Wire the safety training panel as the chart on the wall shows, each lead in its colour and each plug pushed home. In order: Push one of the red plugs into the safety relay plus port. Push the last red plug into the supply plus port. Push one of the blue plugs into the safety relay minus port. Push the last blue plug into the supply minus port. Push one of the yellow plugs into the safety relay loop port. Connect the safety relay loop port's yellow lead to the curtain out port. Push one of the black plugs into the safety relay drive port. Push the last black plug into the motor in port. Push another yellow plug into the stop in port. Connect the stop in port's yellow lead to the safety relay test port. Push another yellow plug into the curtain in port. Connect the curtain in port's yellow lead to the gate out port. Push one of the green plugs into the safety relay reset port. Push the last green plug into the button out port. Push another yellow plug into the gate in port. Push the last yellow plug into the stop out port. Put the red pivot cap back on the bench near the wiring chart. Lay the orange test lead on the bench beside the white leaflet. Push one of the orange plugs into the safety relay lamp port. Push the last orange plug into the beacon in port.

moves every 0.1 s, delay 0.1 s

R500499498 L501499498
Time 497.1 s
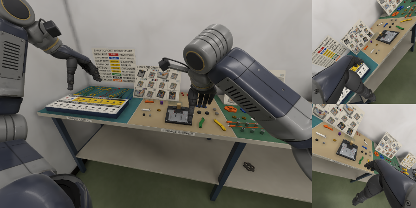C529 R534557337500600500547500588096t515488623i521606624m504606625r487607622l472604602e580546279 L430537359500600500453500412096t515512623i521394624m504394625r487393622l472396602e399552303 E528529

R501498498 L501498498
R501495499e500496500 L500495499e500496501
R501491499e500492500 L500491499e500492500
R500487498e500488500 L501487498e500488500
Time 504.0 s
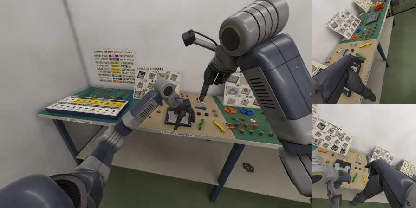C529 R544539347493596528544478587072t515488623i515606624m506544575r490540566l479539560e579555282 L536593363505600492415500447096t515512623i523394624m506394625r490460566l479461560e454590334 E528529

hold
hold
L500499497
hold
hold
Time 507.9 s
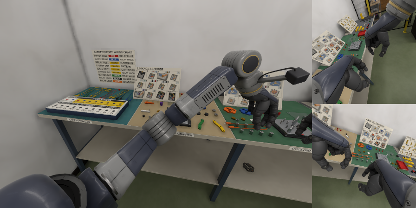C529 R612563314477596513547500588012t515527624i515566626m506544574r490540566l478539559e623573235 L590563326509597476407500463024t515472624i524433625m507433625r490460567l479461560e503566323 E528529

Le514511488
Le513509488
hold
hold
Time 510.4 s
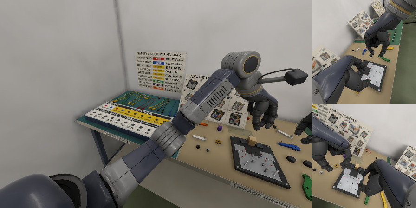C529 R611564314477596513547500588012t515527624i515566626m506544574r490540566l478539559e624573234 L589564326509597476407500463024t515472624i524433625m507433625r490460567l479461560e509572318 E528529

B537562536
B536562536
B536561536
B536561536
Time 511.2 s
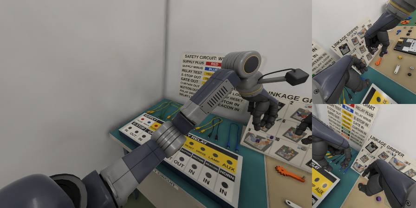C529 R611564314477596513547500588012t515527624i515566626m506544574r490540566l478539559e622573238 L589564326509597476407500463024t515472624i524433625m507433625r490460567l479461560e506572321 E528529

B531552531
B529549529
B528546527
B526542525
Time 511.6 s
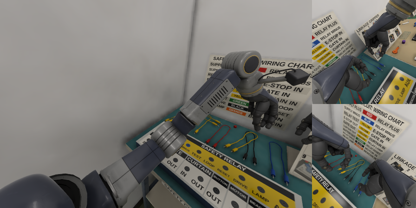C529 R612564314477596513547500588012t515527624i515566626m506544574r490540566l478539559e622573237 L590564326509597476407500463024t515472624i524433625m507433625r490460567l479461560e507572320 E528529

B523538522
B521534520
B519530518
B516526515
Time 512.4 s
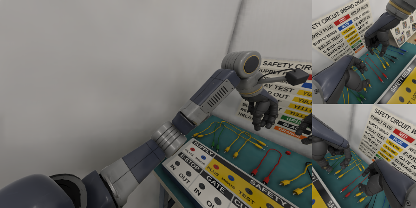C529 R612564314477597513547500588012t515527624i515566626m506544574r490540566l478539559e624573233 L590564326509597476407500463024t515472624i524433625m507433625r490460567l479461560e510572317 E528529

hold
hold
hold
hold
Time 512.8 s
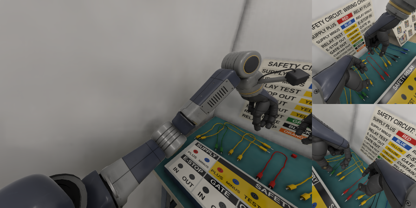C529 R612564314477596513547500588012t515527624i515566626m506544574r490540566l478539559e624573234 L590564326509597476407500463024t515472624i524433625m507433625r490460567l479461560e509572318 E528529

hold
hold
hold
hold
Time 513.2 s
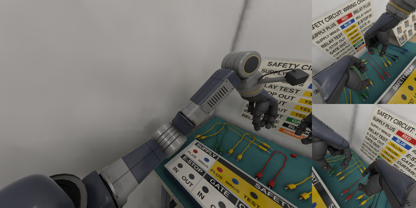C529 R612564314477596513547500588012t515527624i515566626m506544574r490540566l478539559e624573234 L590564326509597476407500463024t515472624i524433625m507433625r490460567l479461560e509572318 E528529

E496502
E477514
E446531
E414550
E392563
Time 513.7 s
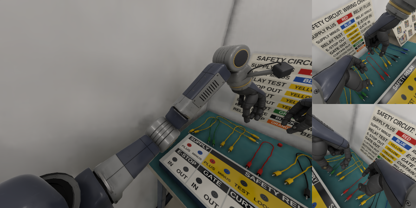C534 R599562329475596509535500594012t515527624i515566626m506544574r490540566l478539559e622571251 L575562338512597478413500451024t515472624i524433625m507433625r490460567l479461560e497570319 E520533

E388566
E402557
E432539
hold
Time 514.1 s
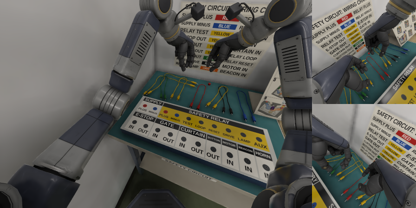C549 R544556364474596498490500599012t515527624i515566626m506544574r490540566l478539559e599565305 L519556362521597485444500417024t515472624i524433625m507433625r490460567l479461560e457564310 E494549

hold
hold
hold
hold
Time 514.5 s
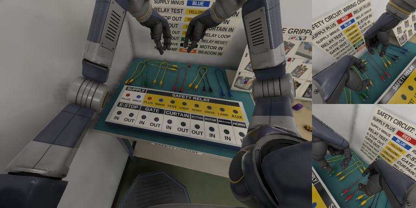C552 R532555368474596495481500598012t515527624i515566626m506544574r490540566l478539559e592565313 L508555364522597487451500413024t515472624i524433625m507433625r490460567l479461560e450563307 E489552

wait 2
R499498499 L499498499
R499495499e499496501 L499495499e501495500
R499490498e499491500 L499490498e500491500
R499486498e500487500 L499486498e500486500
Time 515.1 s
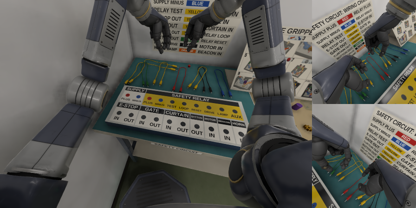C552 R532555368474596495481500598012t515527624i515566626m506544574r490540566l478539559e592565313 L507555364522597487451500413024t515472624i524433625m507433625r490460567l479461560e450564307 E489552

R499482498e500483500 L499482498e500483500
R499478499e499480501 L499479499e500479500
R499474499e497477501 L499474499e502475500
R499476498e498478501 L499476498e501477500
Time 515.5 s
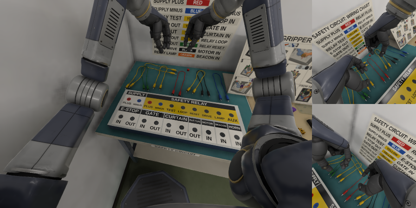C552 R532554368474596495481500598012t515527624i515566626m506544574r490540566l478539559e592563314 L507554364522597487451500413024t515472624i524433625m507433625r490460567l479461560e451562307 E489552

R499477498e500478500 L500477498e500477500
R500478499e500479500 L499478499e500478500
R500479499e498480500 L499479499e501479500
R499479499e498480500 L499479498e500479500
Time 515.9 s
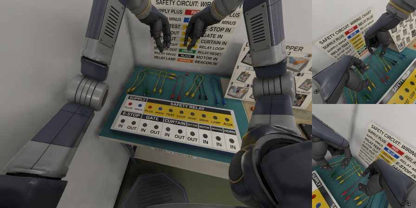C552 R532554368474596495481500598012t515527624i515566626m506544574r490540566l478539559e592563314 L508554364522597487451500413024t515472624i524433625m507433625r490460567l479461560e451562307 E489552

R498478498e499479501 L499479498e499478500
R499478498e499479501 L499478498e500478500
R499481498e499482500 L499481498e501482500
R499480499e499481500 L499481498e501481500
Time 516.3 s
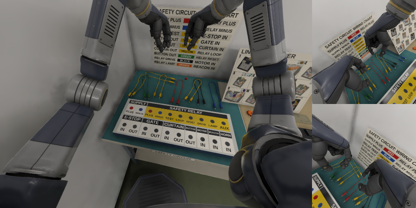C552 R532553368474596495481500598012t515527624i515566626m506544574r490540566l478539559e592564314 L508553363522597487451500413024t515472624i524433625m507433625r490460567l479461560e451562307 E489552

R499478499e499479500 L499479499e500478500
R499478498e499479500 L499477499e500477500
R499478498e499479500 L499477498e500478500
R499478499e500478500 L499478498e500478500
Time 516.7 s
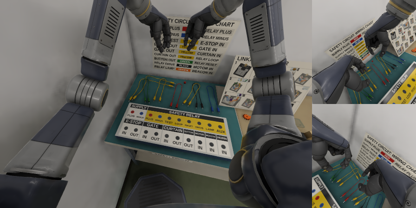C552 R532554368474596495481500598012t515527624i515566626m506544574r490540566l478539559e592565314 L508554364522597487451500413024t515472624i524433625m507433625r490460567l479461560e451563307 E489552

R499478499e500479500 L499479498e500479500
R499479498e500479500 L499479499e500479500
R499479498e498480500 L499479499e501479500
R499478498e498480501 L499479498e500479500
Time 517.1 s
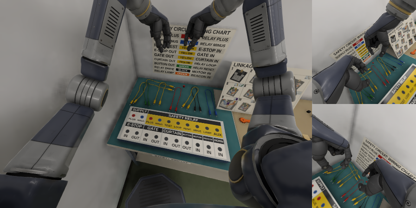C552 R532554368474596495481500598012t515527624i515566626m506544574r490540566l478539559e592563314 L508554364522597487451500413024t515472624i524433625m507433625r490460567l479461560e451562307 E489552

R499477498e499479501 L499478498e500477500
R499478498e499480501 L498478498e501478500
R499481499e499481500 L499480498e500481500
R499480499e499480500 L499480498e500480500
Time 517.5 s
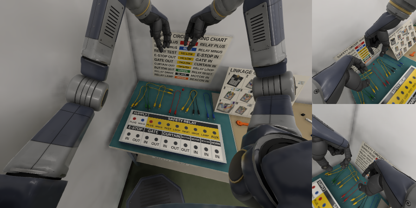C552 R532554368474596495481500598012t515527624i515566626m506544574r490540566l478539559e592564314 L507554363522597487451500413024t515472624i524433625m507433625r490460567l479461560e451563307 E489552

R499480498e500481500 L499481499e499480500
R499483498e500484500 L499484498e499483500
R499488498e500487500 L499487498e500488499
R499492499 L499491498e500491500
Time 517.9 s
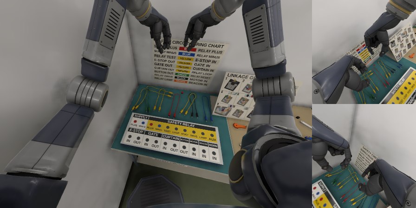C552 R532555368474596495481500598012t515527624i515566626m506544574r490540566l478539559e592565313 L507555363522597487451500413024t515472624i524433625m507433625r490460567l479461560e450563307 E489552

R499496499
hold
hold
hold
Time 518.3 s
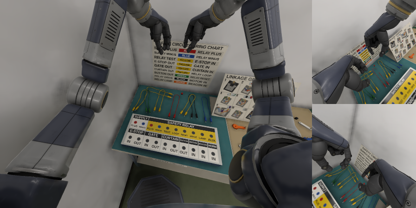C552 R532556368474596495481500598012t515527624i515566626m506544574r490540566l478539559e592565313 L508556363522597487451500413024t515472624i524433625m507433625r490460567l479461560e450564306 E489552

hold
Re495504503
Re488510507
Re482514510
Re482514509
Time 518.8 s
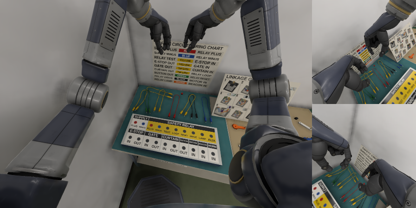C552 R532556368474596496481500598012t515527624i515566626m506544574r490540566l478539559e588569316 L508556363522597487451500413024t515472624i524433625m507433625r490460567l479461560e450564307 E489552

hold
hold
hold
L499499498
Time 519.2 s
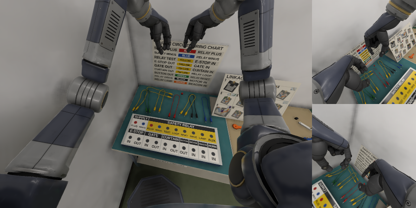C552 R532556368474596495481500598012t515527624i515566626m506544574r490540566l478539559e585570317 L508556363522597487451500413024t515472624i524433625m507433625r490460567l479461560e450564306 E489552

L499501499500499500500
L498507500499497500500
L497515502498495500500
L496523504498492501500e503518498
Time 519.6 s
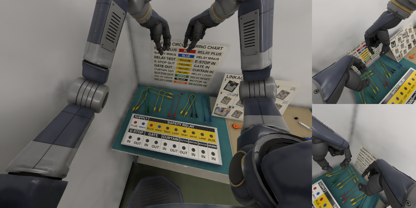C552 R532556368474596495481500598012t515527624i515566626m506544574r490540566l478539559e585570317 L507557364522597487453499412024t515472624i524433625m507433625r490460567l479461560e450565306 E489552

L496531505497489501500e504523497
L496538504496487501500e504528495
L494544504496484502500e504533492
L492549503497482502500e504537490
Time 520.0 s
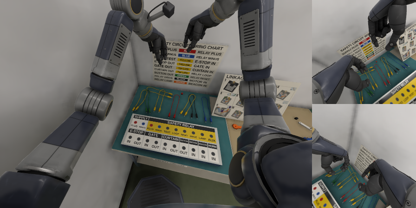C552 R532556368474596495481500598012t515527624i515566626m506544574r490540566l478539559e585570317 L506574367523596486470493405024t515472624i524433625m507433625r490460567l479461560e452579304 E489552

L490553501497480501500e503541486
L488555498497479501500e503541483
L486555494498478502500e502541479
L484553491500478502500e502540476
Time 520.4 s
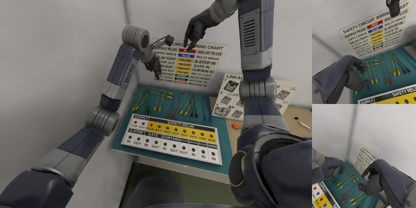C552 R532555368474596495481500598012t515527624i515566626m506544574r490540566l478539559e585570317 L501598367526596489502488401024t515472624i524433625m507433625r490460567l479461560e453598296 E489552

L482551488501478502500e501539473
L480548486501478502500e500536471
L479543484502479502500e500532470
L479537482503480502500e499529469
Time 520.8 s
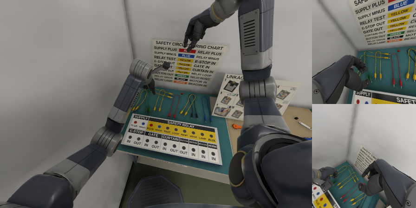C552 R532555368474596495481500598012t515527624i515566626m506544574r490540566l478539559e585570317 L494618364526597498532489406024t515472624i524433625m507433625r490460567l479461560e453611286 E489552

L479532481504482501500e498525470
L480527481504484501500e497521472
L482522482503486502500e498516475
L484517485503489502500e498512479
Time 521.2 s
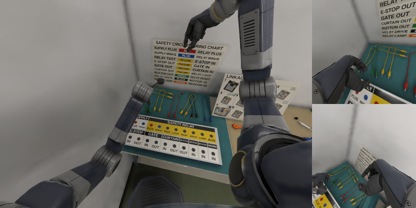C552 R532555368474596495481500598012t515527624i515566626m506544574r490540566l478539559e585570317 L485633356523597510557495418024t515472624i524433625m507433625r490460567l479461560e452623272 E489552

L487512488503492501500e498509483
L490508490502494501500
L494504494501496501500
L497501497
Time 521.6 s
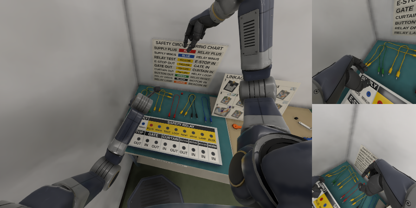C552 R532556368474596495481500598012t515527624i515566626m506544574r490540566l478539559e585570317 L479639351519597518569500427024t515472624i524433625m507433625r490460567l479461560e451628264 E489552

hold
hold
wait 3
L498499499
hold
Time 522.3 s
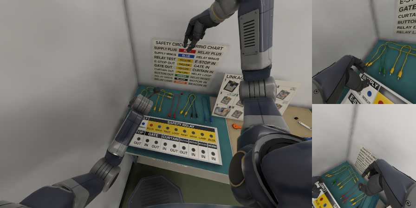C552 R532556368474596495481500598012t515527624i515566626m506544574r490540566l478539559e585570317 L479639351518597518569500428024t515472624i524433625m507433625r490460567l479461560e451628263 E489552

hold
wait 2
R498500499499501501500
R497503501498503502500
R495506503496505503500
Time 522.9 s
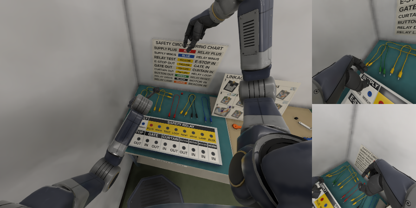C552 R532556369472596494483501599012t515527624i515566626m506544574r490540566l478539559e585571317 L479639351518597518569500428024t515472624i524433625m507433625r490460567l479461560e451628264 E489552

R493509504495508504500
R491512506493510505500
R489515508492513507500
R488519509490515507500
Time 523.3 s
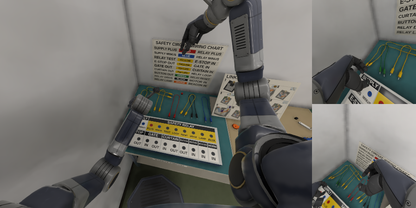C552 R529561371465593490496509599012t515527624i515566626m506544574r490540566l478539559e583572318 L479639351518597518569500428024t515472624i524433625m507433625r490460567l479461560e451628263 E489552

R486523510489517507500
R484526511488519508500
R483529511487522508500
R483533511487524507500
